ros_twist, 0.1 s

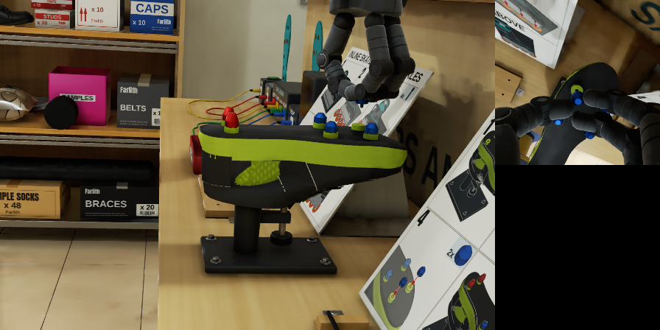R 746 -116 228, 3 -5 -100, 44 -89 6, 4, tips 0 -16 159, 15 16 160, -15 4 158. Base. Camera 473 -968 359, 14 96 -26, 99 -13 7

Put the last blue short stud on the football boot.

twist: {linear: {x: -0.005, y: -0.005, z: -0.023}, angular: {x: 0.07, y: 0.03, z: 0.00}}
gripper: {position: 0.000}
thumb: {thumb_x: 0.000, thumb_y: 0.000, thumb_z: 0.000}
index: {index_x: 0.000, index_y: 0.000, index_z: 0.000}
middle: {middle_x: 0.000, middle_y: 0.000, middle_z: 0.000}
cmd_vel: {linear: {x: 0.000, y: 0.000}, angular: {z: 0.00}}
